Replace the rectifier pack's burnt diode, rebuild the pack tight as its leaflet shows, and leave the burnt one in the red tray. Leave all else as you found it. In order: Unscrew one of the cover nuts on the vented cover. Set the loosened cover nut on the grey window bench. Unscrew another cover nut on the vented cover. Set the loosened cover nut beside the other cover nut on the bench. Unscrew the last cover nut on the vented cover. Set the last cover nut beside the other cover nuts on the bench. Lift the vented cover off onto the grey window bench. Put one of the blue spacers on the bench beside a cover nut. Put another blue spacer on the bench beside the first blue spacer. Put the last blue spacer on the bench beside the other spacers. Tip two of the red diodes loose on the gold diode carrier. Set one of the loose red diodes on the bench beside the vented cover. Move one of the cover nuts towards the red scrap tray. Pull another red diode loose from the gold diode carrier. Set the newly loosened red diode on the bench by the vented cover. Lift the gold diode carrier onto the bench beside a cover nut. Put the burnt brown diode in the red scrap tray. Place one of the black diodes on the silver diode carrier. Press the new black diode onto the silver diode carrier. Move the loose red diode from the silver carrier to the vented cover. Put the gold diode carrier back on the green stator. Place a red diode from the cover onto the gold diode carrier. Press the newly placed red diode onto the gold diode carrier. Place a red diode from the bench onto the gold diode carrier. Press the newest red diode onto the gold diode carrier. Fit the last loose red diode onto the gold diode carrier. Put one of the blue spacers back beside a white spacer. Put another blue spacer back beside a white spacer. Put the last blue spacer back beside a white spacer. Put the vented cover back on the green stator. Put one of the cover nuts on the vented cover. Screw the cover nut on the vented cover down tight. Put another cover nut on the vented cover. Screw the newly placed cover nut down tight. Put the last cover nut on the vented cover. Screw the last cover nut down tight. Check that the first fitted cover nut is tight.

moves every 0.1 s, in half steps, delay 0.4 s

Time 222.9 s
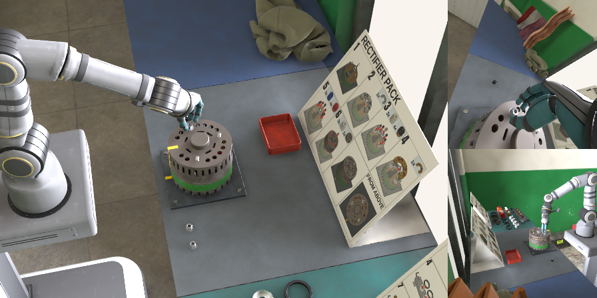C549 R471783511498600501564501577021t513522604i520556605m505556605e386704481

R502498502500592498500
R502498502500596498500e477518587
R502498500500604500500
R502500500500612500500e500540619
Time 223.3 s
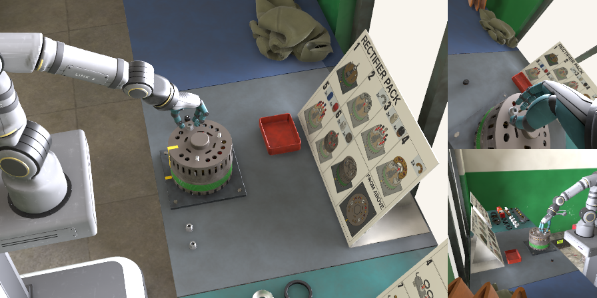C549 R471783511499600501595500530021t513522604i520556605m505556605e377705484

R502502500500616500500
R500504502500618500500
R500504502500618500500
R500502502500616500500
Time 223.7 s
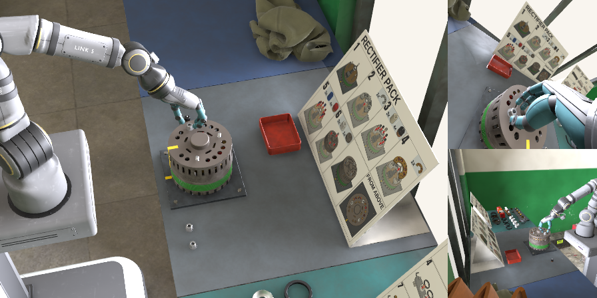C549 R471783510501600501595500469021t513522604i520556605m505556605e373707499

R502502500500616500500
R502500500500616502500
R502500498502616502500
R502500498502610502500
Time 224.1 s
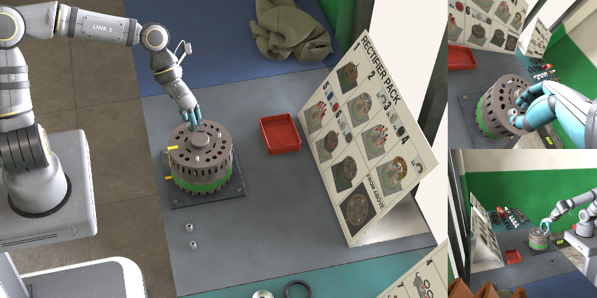C549 R471783510502600500547499412021t513522604i520556605m505556605e378718520

R502502498500588500500
R502506498500564500500
R500508498502540500500
R500510498502524500500
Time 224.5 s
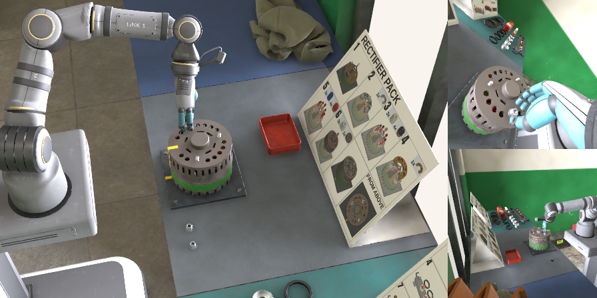C549 R470783510501600499475499403021t513522604i520556605m505556605e394730531

R500510498
R500508498500504500500
hold
hold
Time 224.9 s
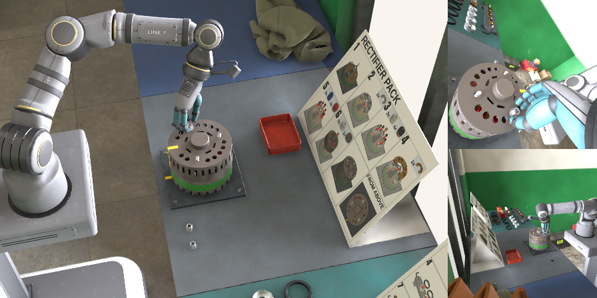C549 R470785511501600499440499420021t513522604i520556605m505556605e405737532

hold
R502498498
Rt500503500i500499500m500498500
R502498498t500505500i500496500m500496500
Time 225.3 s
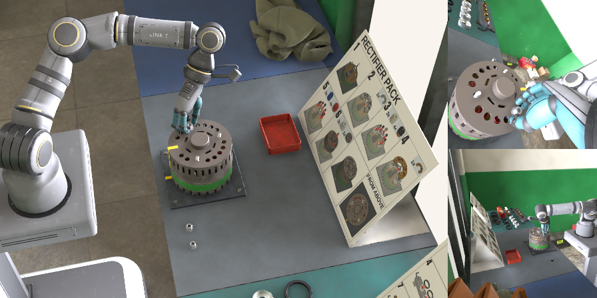C549 R470786511501600498437499422021t513522604i520556605m505556605e406738532

Rt500505500
Rt500505500i500496500m500496500
Rt500504500i500496500m500496500
Ri500496500
Rt500503499i499500500m500499500
Rt501511496i499497499m500497498
Rt502518493i499494498m500493497
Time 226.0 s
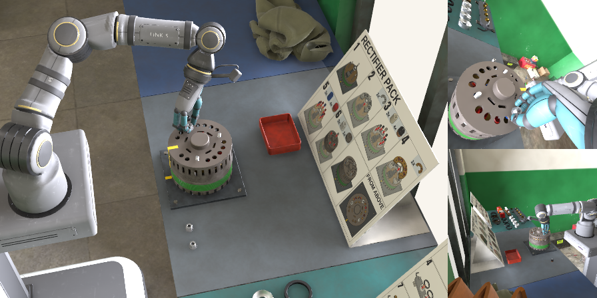C549 R470786511501600498437499422012t513527605i520553605m505552605e407738532

Rt502519492i499492497m499492496
Rt502519493i499492497m499491496
Rt501518493
R500498496
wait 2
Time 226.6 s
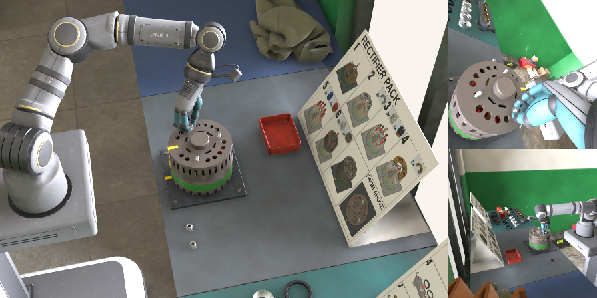C549 R470786511501600498437499422006t513531604i520549605m505550605e407738532

R500498496500488500500
R500498496500474500500e480484500
R500498496500456500500
R500498496502442500500
R500498496500434500500
R500498496500432500500
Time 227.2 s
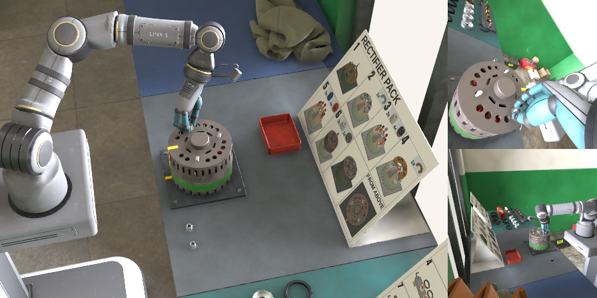C549 R470786511501600498443499418006t513531604i520548604m504549605e405737532

R500498496500432500500
R502498496500432500500
R502498496500432500500
R502498496500432500500e447460469
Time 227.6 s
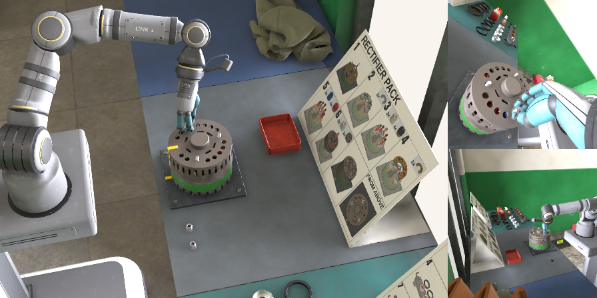C549 R470786511501600499473500404005t513530604i520548604m504549605e398733532

R502498496500432500500
R502498496500432500500
R502498496498432500500
R502498496500432500500
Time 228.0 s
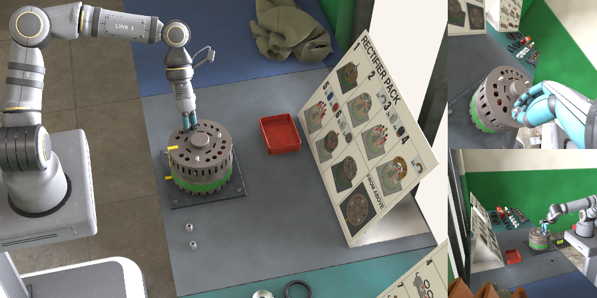C549 R470786510501600500516500401005t513530604i520548604m504549605e388728530

R504498496500432500500
R504498496500432500500
R504498496500432500500
R504498496500432500500t500519492i498495498
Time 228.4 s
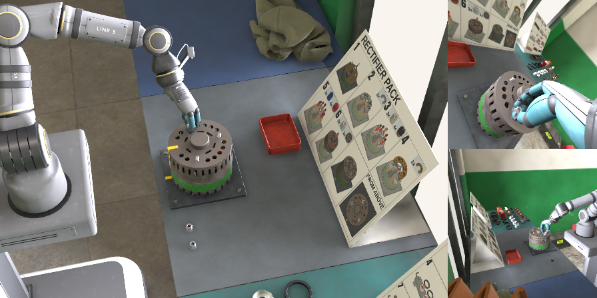C549 R471786510501600500556499417005t513530604i520548604m504549605e379720523

R504498496500432500500
R504498496500432500500
R504500496502432500500
R506500495502432500500
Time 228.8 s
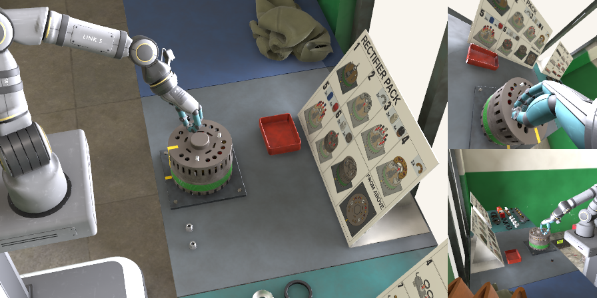C549 R471786510501600500586500449005t514530604i520548604m504549605e374713512

R506500495500432500500t499518493i499493498
R506500497500432500500
R506500497500432500500
R506500497500432500500
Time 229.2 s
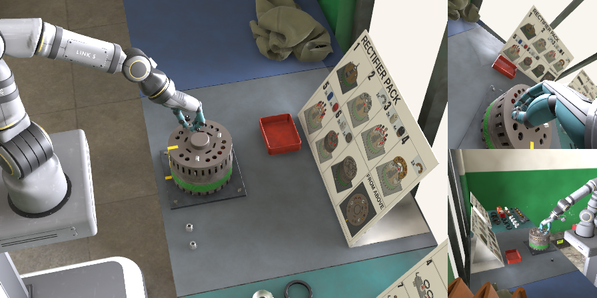C549 R471786511500600501600500490006t514531604i519549604m504549605e374707497

R506498497500432500500
R506498497502432500500
R506498497502432500500
R506500497502432500500t498517493i499494498
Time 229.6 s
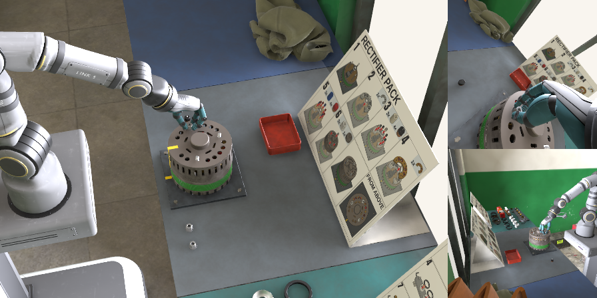C549 R471786511500600501594500533006t513530604i520548605m504549604e378705485

R506500499500432500500
R506500499500432500500
R506500499502432500500
R506500499502432500500
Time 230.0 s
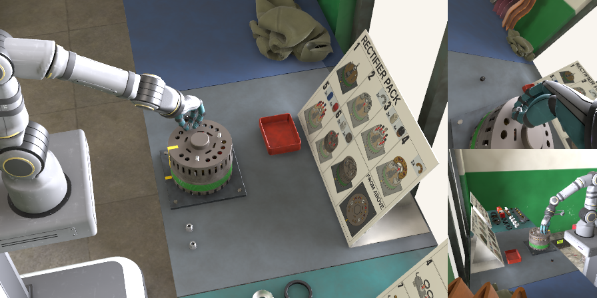C549 R471786511499600501572500570005t513531604i520549605m504549605e383704481

R506498499500430500500
R504498500500430500500
R504498500500432502500t498516494i499495498
R504500502500432502500
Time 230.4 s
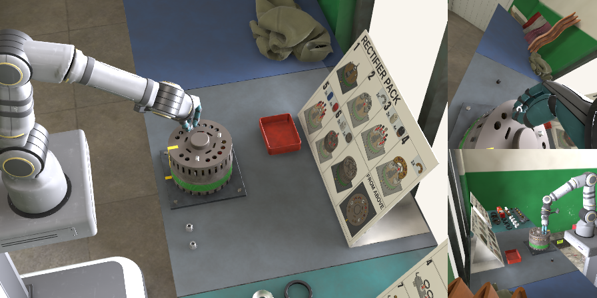C549 R471786512499600501536500593005t513531604i520548605m504549605e393705481

R504500502500432500500t499515494
R504500502500432500500
R504498502500432500500
R502498502500432500500t500516494i498494498
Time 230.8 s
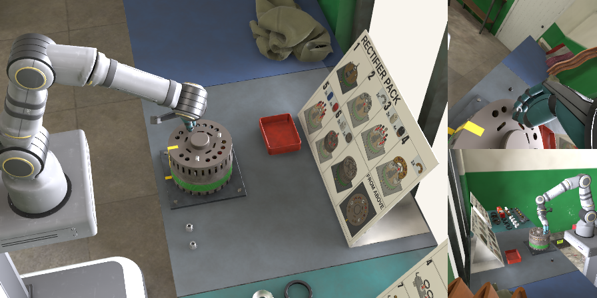C549 R471786512499600500493500600005t512531604i520548605m504549605e403708481

R502498502502432500500t500517493
R502498502502432500500t500518493i498493497m500490495
R502498502500432500500i498492497
R500498502500430500500
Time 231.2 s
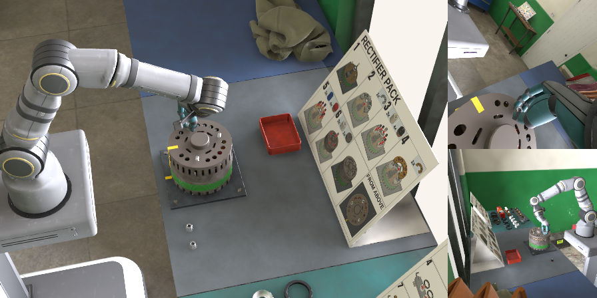C549 R471786512499600499451500587005t512531604i520549605m504549605e412712481

R500500502500430500500
R500500502500434500500
R500498502500444500500
R500498502500458500500
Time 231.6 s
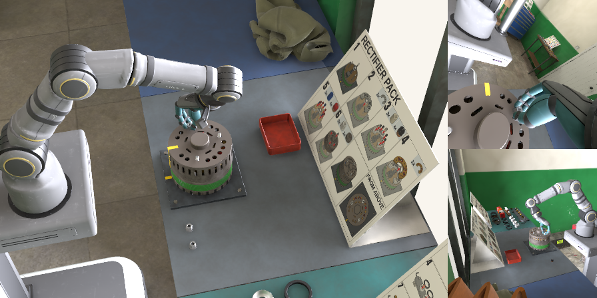C549 R470786511499600499419500559005t511531604i520549605m504549605e420716483

R500498502500474500500t501517494i499493498m501491496
hold
hold
R500500500t501512495i498496498m500493496
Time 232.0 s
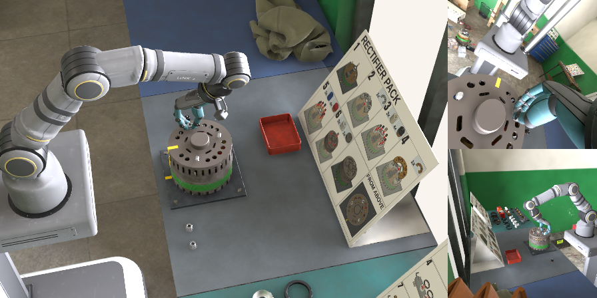C549 R470786511500600499403500523005t511531604i520548604m504549605e424720486

Rt500506498i499498499m500496498
Rt500504499i499499500m500497499
Rt500502500i500499500m500499500
Rt500501500i501500500m500501500
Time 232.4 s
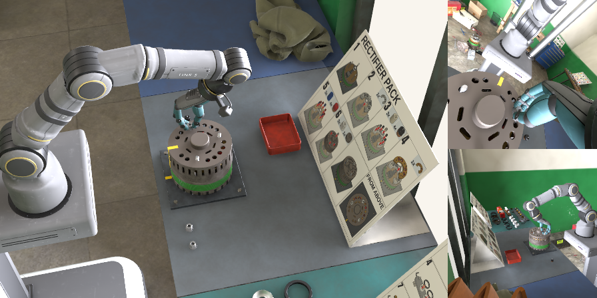C549 R470786512500600499401500515005t511531604i521548605m506549605e425721487

Rt500499500i500501500
Rt500499500i500502500m500502500
Rt500498500i499503500m500503500
Rt500494499i500506500m500506500
Rt501493499i499507500
Rt501495500m500503500
Ri499501500
Ri500499500
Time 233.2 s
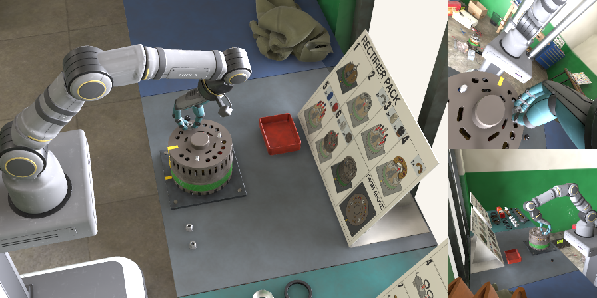C549 R470786512500600499401500515013t511527605i521553605m506553605e425721487

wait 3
R500492498500506500500
R500486498500514500500
R502482498500526500500
R502484500500540500500
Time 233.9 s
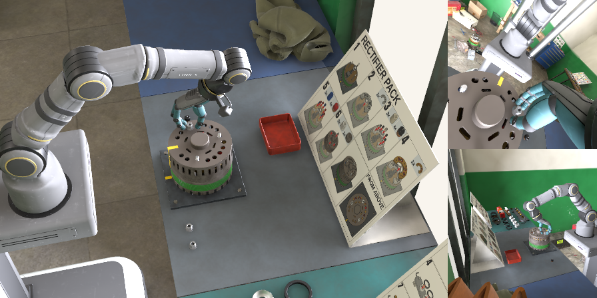C549 R470786512500600499401500515021t512522605i520556605m506556605e425721487

R502490500500566500500
R500494498500592500500
R500498496500610500500
R500498496502616500500
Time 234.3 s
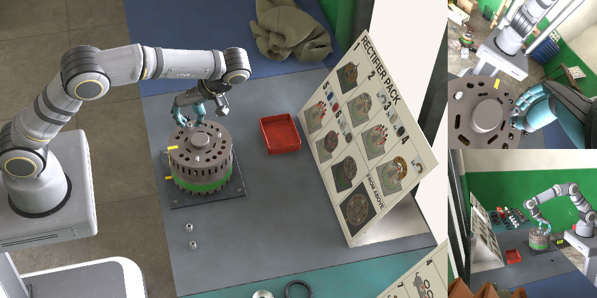C549 R470784512500600499404500526021t512522605i520556605m506556605e424720486

R500498498502616500500
R500498498502616500500
R500500498502616500500
R500500498500616500500
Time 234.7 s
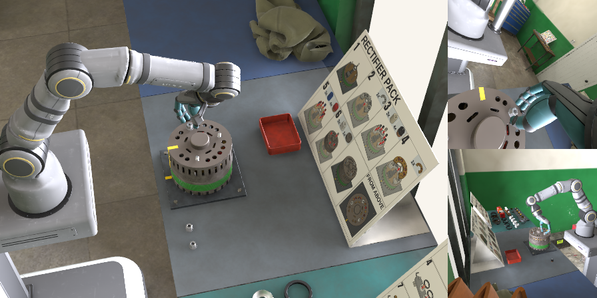C549 R471783512499600499434501575021t512522605i520556605m506556605e418715482

R500498498500616500500
R500498498500614500500
R500498498500614500500
R500500498500614498500
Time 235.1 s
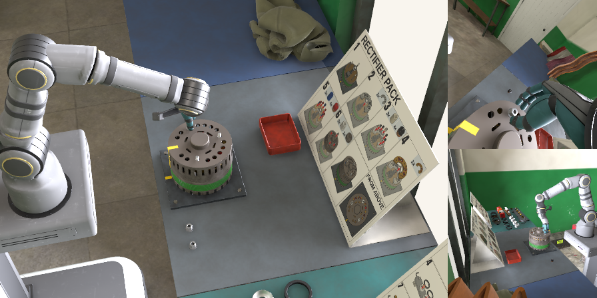C549 R471783512499600500503500600021t512522605i520556605m506556605e403708480

R502498500500606498500
R502498500500598498500e451504533
R502498502500592498500
R502500502500594498500
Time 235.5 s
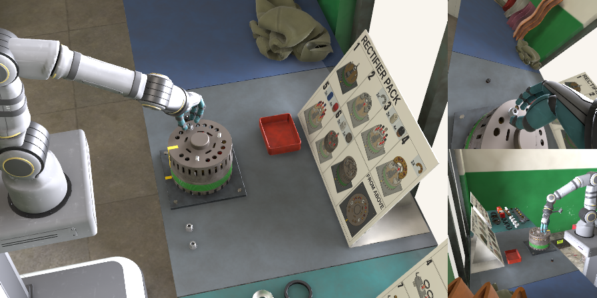C549 R471783511498600501570501571021t512522605i520556605m506556605e386704481

R502498502500596498500e480516582
R502498500500604500500
R500500500500612500500e505534608
R500502500500616500500
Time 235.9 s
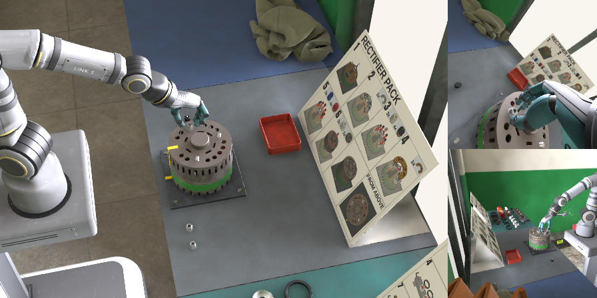C549 R471783511500600501599500516021t512522605i520556605m506556605e376705486

R500502500500616500500
R500502502500616500500
R502502502500616500500
R502502500500616500500
